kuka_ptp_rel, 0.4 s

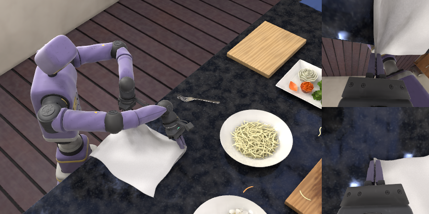R joints 100 16 -117 56 -106 74 81, 528 -180 58, 34 -43 -83, -59 -79 16, 2. L joints 87 24 -88 109 90 -84 47, 299 -7 55, -10 -13 -99, -60 -78 16, 2. Torso joints 395. Camera 503 -1168 1440, -3 66 -75, 100 -3 -6

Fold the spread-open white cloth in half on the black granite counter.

R: PTP_REL {A1 -6.95, A2 -8.19, A3 1.16, A4 -15.34, A5 0.27, A6 -5.12, A7 -2.90}
R: GRIP(0.0)
L: PTP_REL {A1 -2.76, A2 2.58, A3 -2.97, A4 -2.29, A5 -4.77, A6 1.64, A7 -4.62}
L: GRIP(0.1)
